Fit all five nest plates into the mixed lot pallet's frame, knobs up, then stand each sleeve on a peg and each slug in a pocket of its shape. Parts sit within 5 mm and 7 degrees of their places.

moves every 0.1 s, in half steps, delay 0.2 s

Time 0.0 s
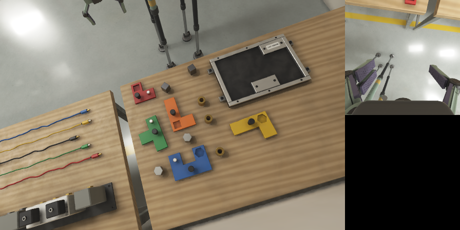C571 R410639396500600500408499460120e391620474

hold
B503498500
B510494500
B520487500
B530480499
B538475499
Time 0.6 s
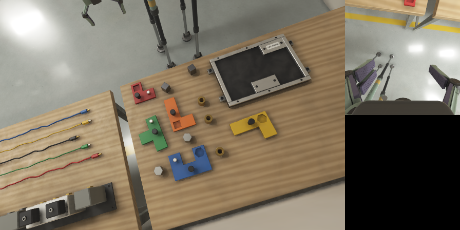C571 R410639392500600499408499460120e391620469

B545470499
B550467500
B554465499
B556463499
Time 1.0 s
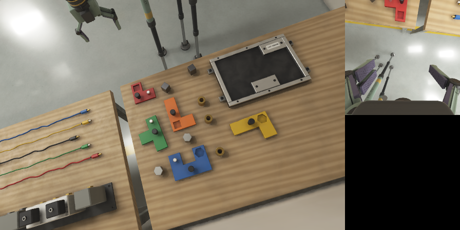C571 R405639366500600499408499460120e387620448

B554464499
B552465500
B549468499
B543472499
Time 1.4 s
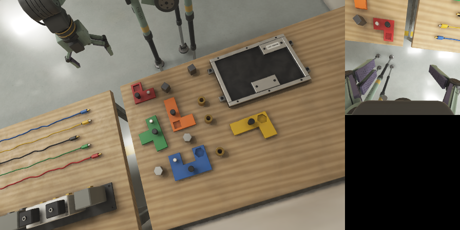C571 R400639342500600500408500460120e382620420

B536477499
B527482500
B517488500
B508495500
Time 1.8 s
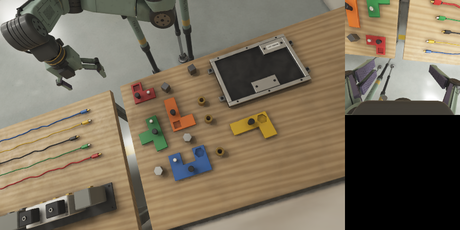C571 R397640323500600500408500461120e378620402

hold
hold
hold
hold
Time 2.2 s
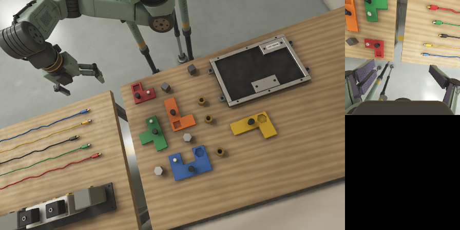C571 R396639321500600500408499460120e378620399

hold
hold
R500504500
R500516500e500516500
R500532500e500534500
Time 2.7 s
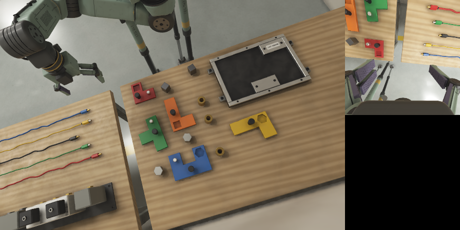C571 R396640321500600500408499460120e378620399

R500546500e500546500
R500552500e499548501
R500550500e499546501
R500540500e500542500
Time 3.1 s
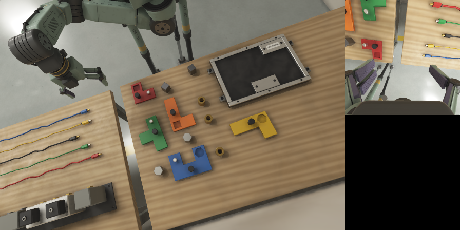C571 R396650321500600500408499461120e378629400

R500524500e503530497
R500508500
hold
hold
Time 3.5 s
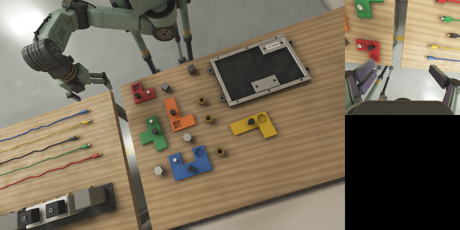C571 R396654321500600500408499460120e378635399

hold
hold
R511504503500506500460
R525510506500512500460e497506500
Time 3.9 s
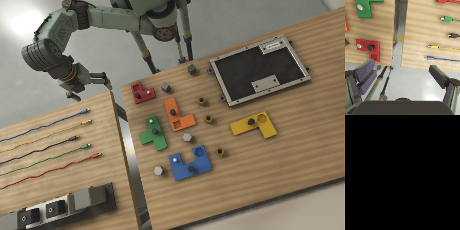C571 R396654321500600500408499460120e378635399

R537514509500520500460
R541516510500526500460
R538514510500530500460e499502501
R535512507501530499460
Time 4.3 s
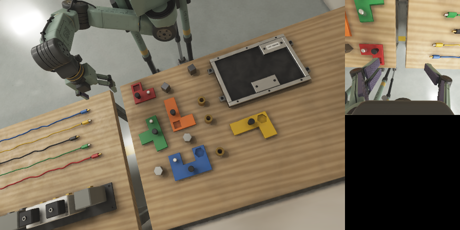C571 R403657323499600500404499474094e378635400

R534510509501530499466e497508494
R533510510500530500500
R531510506499530499500
R533510504499532499500e500500497
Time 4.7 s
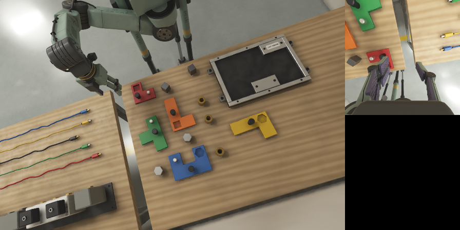C571 R411660325499600500400499499053e377636400

R531512506501530499500
R533514507501530499500e499506493
R531516506500530500500
R533518504500530500500
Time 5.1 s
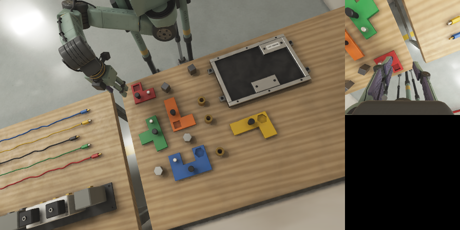C571 R418662326499600500402499522051e378636399

R534524506500530500500e499504496
R535530507499530499500
R528536506500522497500
R523538506501516499500
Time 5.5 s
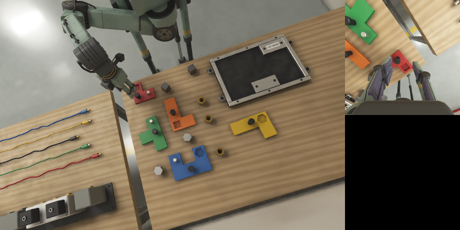C571 R425668327499600500410499543051e378636398

R514534503e499500507
R507522504e501492513
R503510503
hold
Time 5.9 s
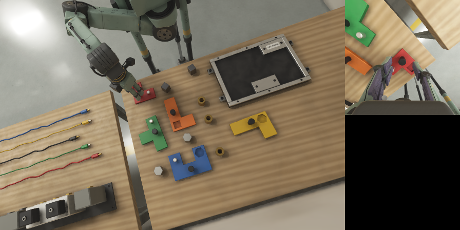C571 R428674328500600500412499547051e378635399

hold
hold
R499514501
R500528503
R500538503
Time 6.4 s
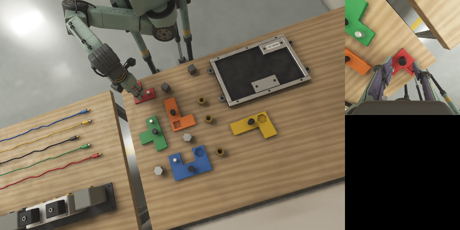C571 R428675329500600500412499547051e377636400

R500540503497500500500e493514510
R499534501
R500522500
R500512500
